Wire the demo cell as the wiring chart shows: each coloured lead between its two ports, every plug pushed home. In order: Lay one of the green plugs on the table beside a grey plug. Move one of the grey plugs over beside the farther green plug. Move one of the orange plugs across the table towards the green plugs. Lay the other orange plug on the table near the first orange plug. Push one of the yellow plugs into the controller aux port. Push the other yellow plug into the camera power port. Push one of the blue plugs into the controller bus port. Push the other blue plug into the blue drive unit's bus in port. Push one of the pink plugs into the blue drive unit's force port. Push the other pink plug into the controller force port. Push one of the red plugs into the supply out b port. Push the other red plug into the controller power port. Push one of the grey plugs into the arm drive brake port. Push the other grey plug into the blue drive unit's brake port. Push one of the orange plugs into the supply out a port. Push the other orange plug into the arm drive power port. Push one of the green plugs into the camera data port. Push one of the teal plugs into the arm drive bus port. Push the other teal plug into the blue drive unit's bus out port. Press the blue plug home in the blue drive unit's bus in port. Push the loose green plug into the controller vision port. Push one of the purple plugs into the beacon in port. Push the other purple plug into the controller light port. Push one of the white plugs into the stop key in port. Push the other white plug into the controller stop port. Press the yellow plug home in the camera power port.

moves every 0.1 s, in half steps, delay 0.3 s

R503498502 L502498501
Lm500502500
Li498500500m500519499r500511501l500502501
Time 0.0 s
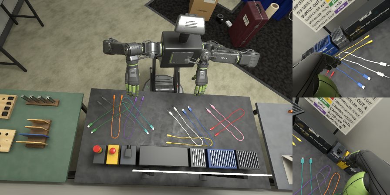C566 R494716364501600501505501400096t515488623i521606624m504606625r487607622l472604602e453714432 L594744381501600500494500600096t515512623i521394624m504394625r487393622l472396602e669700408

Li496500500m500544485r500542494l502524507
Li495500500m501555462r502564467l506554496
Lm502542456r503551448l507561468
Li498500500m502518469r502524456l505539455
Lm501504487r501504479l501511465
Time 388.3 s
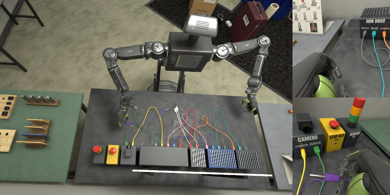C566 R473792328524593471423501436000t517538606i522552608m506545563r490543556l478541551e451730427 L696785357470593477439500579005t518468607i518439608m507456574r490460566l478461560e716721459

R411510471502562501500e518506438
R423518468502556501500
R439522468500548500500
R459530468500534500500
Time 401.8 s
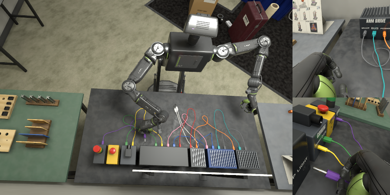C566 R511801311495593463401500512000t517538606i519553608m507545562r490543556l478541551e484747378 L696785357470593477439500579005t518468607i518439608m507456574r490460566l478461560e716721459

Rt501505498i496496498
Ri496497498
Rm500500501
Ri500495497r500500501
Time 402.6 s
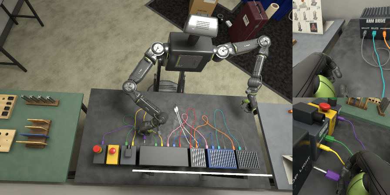C566 R510802310496593463401500511000t517538607i519553608m507545563r490543556l478541551e485748377 L696785357470593477439500579005t518468607i518439608m507456574r490460566l478461560e716721459

R496504492527506498500
R495504494527506498500
R495506494528504499500
R496504492521502499500
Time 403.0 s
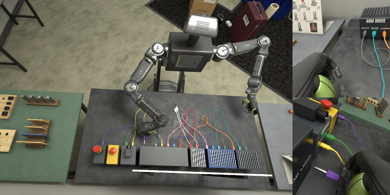C566 R510803309495596474401499513000t517538607i519553608m507545563r490543557l478541551e488746375 L696785357470593477439500579005t518468607i518439608m507456574r490460566l478461560e716721459

R497502488510500500500
R497498485502500501500
R498498483
R498498486
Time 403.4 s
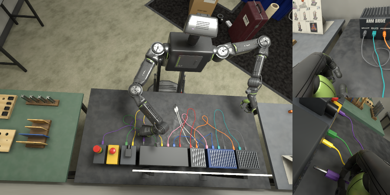C566 R510804308496600493401497516000t517538607i519553608m507545563r490543557l478541551e495746370 L696785357470593477439500579005t518468607i518439608m507456574r490460566l478461560e716721459

hold
hold
hold
hold
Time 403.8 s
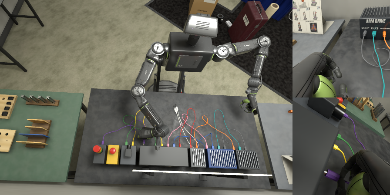C566 R510804305495600494401496516000t517538607i519553608m507545563r490543557l478541551e499745369 L696785357470593477439500579005t518468607i518439608m507456574r490460566l478461560e716721459

hold
R498498503
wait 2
R499498494490504500500
R501498486480506500500t501505498i501496498m500500501
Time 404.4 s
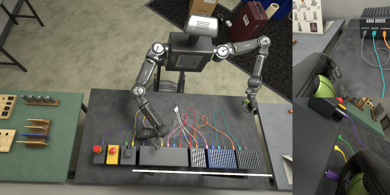C566 R509804304495600493401496516000t517538607i519553608m507545563r490543557l478541551e499745369 L696785357470593477439500579005t518468607i518439608m507456574r490460566l478461560e716721459

R502498484471506498500r500499500l500500501
R501498483466506499500i501495497e484504508
R500498480472504501500t503506497e489502507
R499498482480502500500i501494496m500500499r500501499l500500499e496500502
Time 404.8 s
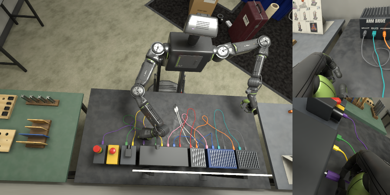C566 R510804303495599485402498519000t515538607i519553608m507545564r490543557l478541551e498746369 L696785357470593477439500579005t518468607i518439608m507456574r490460566l478461560e716721459

Rt503507496i501493496
hold
hold
R502498481
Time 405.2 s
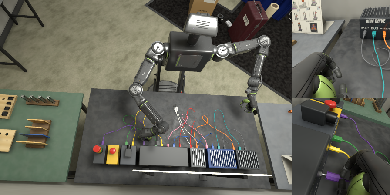C566 R510804300494594467402501522000t515538607i519554608m507545564r490543557l478541552e495747371 L696785357470593477439500579005t518468607i518439608m507456574r490460566l478461560e716721458

R503496477
hold
hold
hold
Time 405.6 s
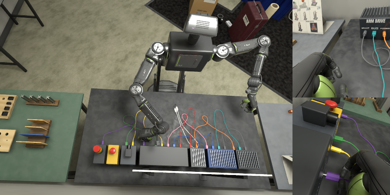C566 R510804299494594467402501522000t515538607i519554608m507545563r490543556l478541551e496747371 L696785357470593477439500579005t518468607i518439608m507456574r490460566l478461560e716721459

hold
R501498498
R500498503
R500498503
R504496501
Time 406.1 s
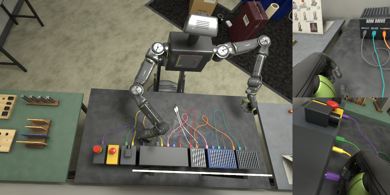C566 R510804298494594467402502522000t515538607i519554608m507545563r490543556l478541551e496747370 L696785357470593477439500579005t518468607i518439608m507456574r490460566l478461560e716721458

R504494495
R503496492
R503496487
R502496484
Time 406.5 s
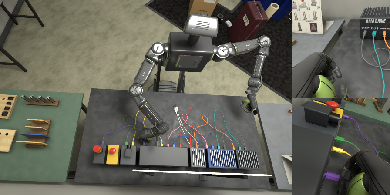C566 R510804298494594467402502522000t515538607i519554608m507545563r490543556l478541551e496747371 L696785357470593477439500579005t518468607i518439608m507456574r490460566l478461560e716721459

R502496484
hold
hold
R500498497t503506497i501493497
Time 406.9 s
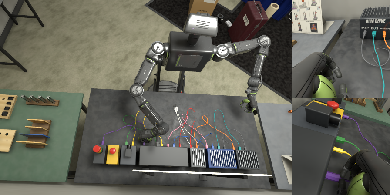C566 R510804298494594467402502522000t515538607i519554608m507545563r490543556l478541551e497747370 L696785357470593477439500579005t518468607i518439608m507456574r490460566l478461560e716721458

R498498506t503501498i501499498m500499504r500498503l501498502
R498500509t503496499i500505499m499500506r500498507l501498506
R500496510t502495500i499507500m499499510r500498508l501499505
R498482516t501495501i499507501l500499503
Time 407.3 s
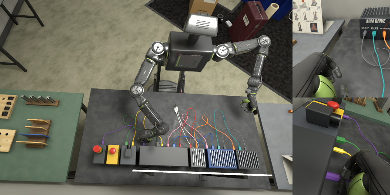C566 R510804298494594467402502521000t515538607i519554608m507545563r490543556l478541551e497747370 L696785357470593477439500579005t518468607i518439608m507456574r490460566l478461560e716721459

R498468522m500500502r500499503l500500502
R502464527500492500500t500499500i500501500m500500502r500500502
R508466529500480500500l500500502
R514468531499462502500e454480523
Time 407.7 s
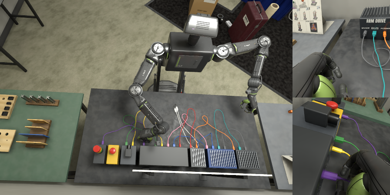C566 R510803299495594467402502521003t518534606i518560608m506543573r490541564l479539556e494747371 L697785357470593477438500579005t518468607i518439608m507456574r490460566l478461560e716721459

R520472533499448502500l500500502e445476531
R528476539499434502500e437478542
R534476544498422499500l501500501e435480551
R542480548498416499500e435482558
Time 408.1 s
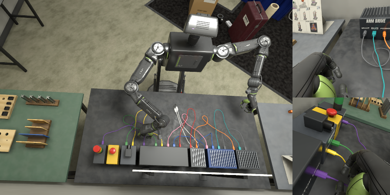C566 R512796305499594466400501506004t518533606i518562608m506543574r490541566l478539558e487743375 L696785357470593477439500579005t518468607i518439608m507456574r490460566l478461560e716721459

R547486547497412500500e442484559
R551492545499410502500e453488554
R552494543500410500500e457484552
R554498542498412499500
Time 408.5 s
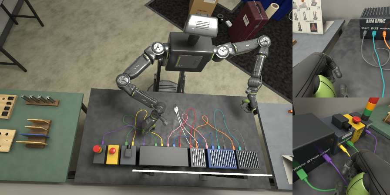C566 R521791314518594470412501452004t518533606i518562608m506543574r490541566l479539560e473739385 L696785357470593477439500579005t518468607i518439608m507456574r490460566l478461560e716721459

R553500539498412499500
R553500539498410499500
R553500536500412497500
R554502535500416497500
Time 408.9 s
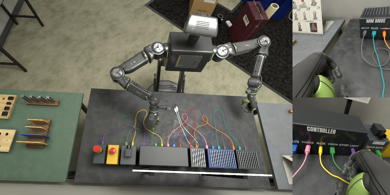C566 R533791324532594487460501408004t518533606i518562608m506543574r490541566l479539560e464736396 L696785357470593477439500579005t518468607i518439608m507456574r490460566l478461560e716721459

R551500532500420497500
R551502532498420499500
R551502532498420499500
R554506535501418498500
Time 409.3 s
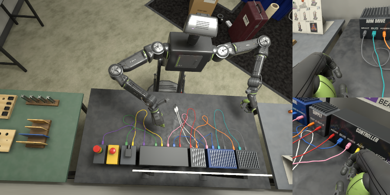C566 R545791333534594510525501403004t518533606i518562608m506543574r490541566l479539560e462734398 L696785357470593477439500579005t518468607i518439608m507456574r490460566l478461560e716721459

R556508536501414498500e555524439
R556512539498412499500e566524435
R556516539498414499500e576526435
R550524536500418500500e583528438
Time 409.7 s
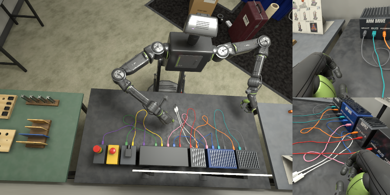C566 R556792341523593528576501435004t518533606i518562608m506543574r490541566l479539560e469736390 L696785357470593477439500579005t518468607i518439608m507456574r490460566l478461560e716721459

R541526529500426500500e581524449
R530526523500440500500e572520460
R519526518500454500500e558516471
R511532511500470500500
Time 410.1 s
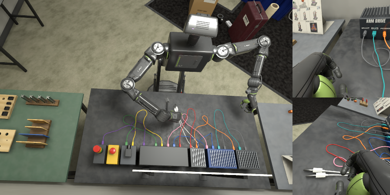C566 R568796349502593537600501493004t518533606i518562608m506543574r490541566l479539560e484742376 L697785357470593477438500579005t518468607i518439608m507456574r490460566l478461560e716721459

R507546508498486499500
R504540505498496499500
R500518503
hold
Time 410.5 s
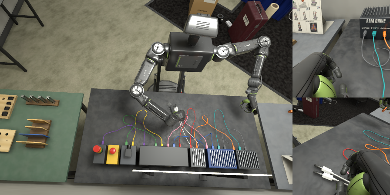C566 R572803353489593536596500529004t518533606i518562608m506543574r490541566l479539560e497746370 L697785357470593477439500579005t518468607i518439608m507456574r490460566l478461560e716721459

hold
hold
R497498500500500500500
R499502504
R502516517
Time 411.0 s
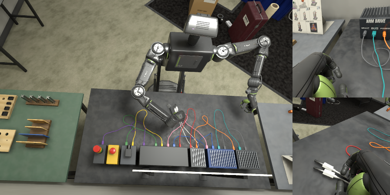C566 R573808353489593536595500531004t518533606i518562608m506543574r490541566l479539560e499749370 L696785357470593477439500579005t518468607i518439608m507456574r490460566l478461560e716721459

R503530525500502500500
R501536518
R499530507
R500518503
R499506502
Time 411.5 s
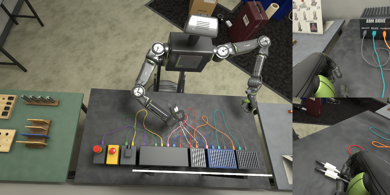C566 R574812356489593536595500530004t518533606i518562608m506543574r490541566l479539560e498751371 L696785357470593477439500579005t518468607i518439608m507456574r490460566l478461560e716721459

hold
hold
Rt500505500i500497502
Ri500497501
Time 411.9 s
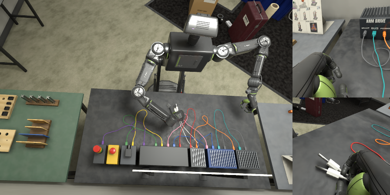C566 R574816357489593536595499530004t518533606i519560607m506543574r490541566l479539560e499753371 L697785357470593477439500579005t518468607i518439608m507456574r490460566l478461560e716721459

Ri500496501
Ri500501500
hold
Rt499501500
Rt500502500i499502501
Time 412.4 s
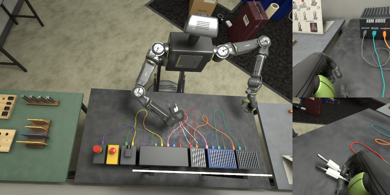C566 R574816357489593536595500530000t518537607i519558608m506543574r490541566l479539560e499753371 L697785357470593477439500579005t518468607i518439608m507456574r490460566l478461560e716721459

Rt500503500
Rt500503500
Rt500501500
Rt500502498i500497499m500500499r500500499l500500499
Rt501505496i501494498m500500497r500500497l500500497
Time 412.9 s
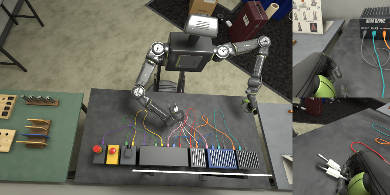C566 R574816357489593536595500530000t518540606i519559607m506543575r490541566l479539560e499753371 L696785357470593477439500579005t518468607i518439608m507456574r490460566l478461560e716721459

R497498500t501508495i501492497
R497492500m500500497r500500497l501500497
R497482500i501493497m500500497r500500497l501501497
R496468499t501506497i501494498m500500497e494478495
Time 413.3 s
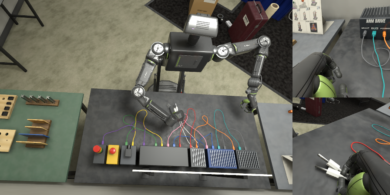C566 R574816357489593536595500530000t518541605i519558606m506543573r490541565l479539559e499753371 L696785357470593477439500579005t518468607i518439608m507456574r490460566l478461560e716721459

R494458495t500504498i500497499m500500497r500500497l500500498
R489450489t500503499m500500497r500500497l500500498
R487450487m500500497l500500498
R491468493m500500497r499501498l500501498
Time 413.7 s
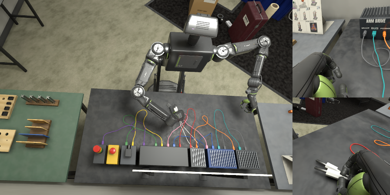C566 R574813356489593536595500530000t518541605i519557607m506543569r490541561l479540555e498751371 L696785357470593477439500579005t518468607i518439608m507456574r490460566l478461560e716722459

R496490499
R497498500
Rm500501499r500501499l500501499
R496492502
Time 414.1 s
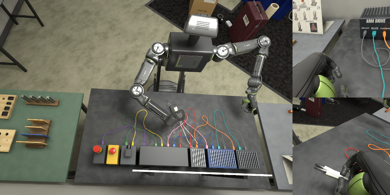C566 R572804354489593536595500530000t518541606i518558607m506543566r490541558l479540553e496747370 L696785357470593477439500579005t518468607i518439608m507456574r490460566l478461560e716722459

R486470499
R476452494500504500500
R466458491500518500500e459472516
R456472491500534500500
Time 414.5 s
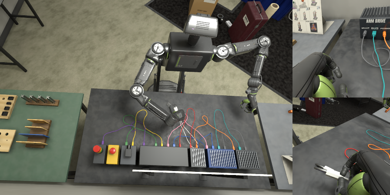C566 R572803354489593536595500530000t518541606i518558607m506544564r490542557l478541551e496747370 L696785357470593477439500579005t518468607i518439608m507456574r490460566l478461560e716722459

R443480486500550500500
R434484484501560498500
R428488482501564498500
R425490479500568500500r500501499e425482573
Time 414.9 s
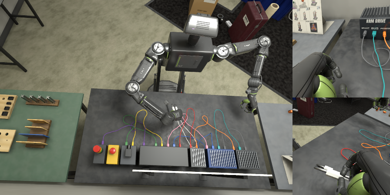C566 R565795352494593537599500517000t518541606i518558607m506544564r490542557l478542551e488742374 L697785357470593477439500579005t518468607i518439608m507456574r490460566l478461560e716721459

R426494481500566500500e432476574
R426496481500566500500
R424498481501566498500
R425496479500566497500t501504498m500501499
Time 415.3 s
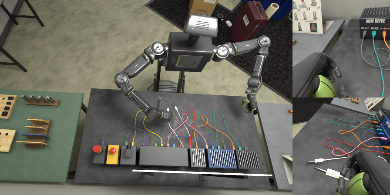C566 R551793348511593536595500469000t518541606i518558607m506544564r490542557l478542551e470739388 L696785357470593477439500579005t518468607i518439608m507456574r490460566l478461560e716721459

R425500482500566500500
R426498481500566500500
R426496481500566500500
R428498482501568498500
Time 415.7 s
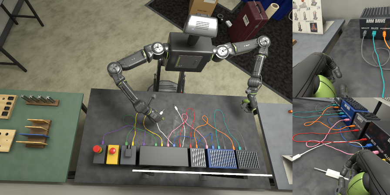C566 R535792343528593526569500427000t518541606i518558607m506545564r490543556l478542551e459735405 L696785357470593477439500579005t518468607i518439608m507456574r490460566l478461560e716722459

R429498480501568498500
R429500480500566500500t501505497i501496498
R428500479500568500500t501506497i501495498
R428498479501568498500t501505497
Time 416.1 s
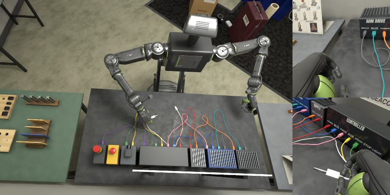C566 R519792338536593509525500403000t518541606i518558607m506545563r490543556l478542551e453732418 L696785357470593477439500579005t518468607i518439608m507456574r490460566l478461560e716722459

R428498479501568498500t501506497e498492506
R428500479500568500500t501507496i501494497
R429498478500568500500t501508495i501493496
R429502478503568500500t501509495i501492496
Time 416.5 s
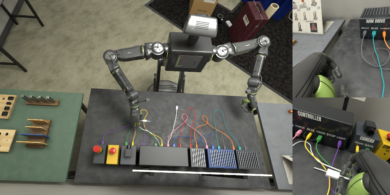C566 R504792333537593491475500403000t518541606i519557607m506545563r490543556l478542551e452732424 L696785357470593477439500579005t518468607i518439608m507456574r490460566l478461560e716722459

R429500478502568501500
R430502476500568500500
R431506474501568498500
R432508473503568500500
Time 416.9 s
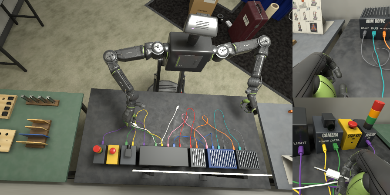C566 R488792328528593474431500427000t518542606i519557607m506545563r490543556l478542551e452731422 L696785357470593477439500579005t518468607i518439608m507456574r490460566l478461560e716721459

R437512471502566501500
R444516471500560500500e528508435
R457518474501550498500e528510441
R470520474502538501500t501507496i501493497e529514447
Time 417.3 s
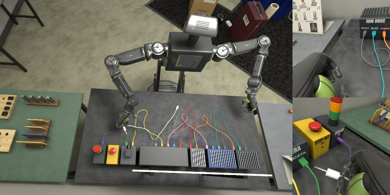C566 R472793322512593464405500470000t518542606i518557607m506545563r490543556l478542551e455734413 L696785357470593477439500579005t518468607i518439608m507456574r490460566l478461560e716721459

R479532471502522501500t501506497i501494497
R485534471500508500500t501503498i501497498
R492520484t501504498i501496498
R498504496t501505497
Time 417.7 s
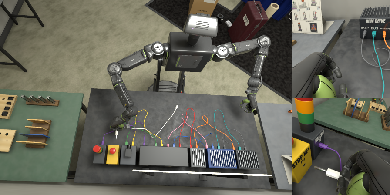C566 R462797316497593463400500507000t518542606i518557607m506545563r490543556l478542551e461736401 L696785357470593477439500579005t518468607i518439608m507456574r490460566l478461560e716721459

Rt500504498
hold
hold
hold
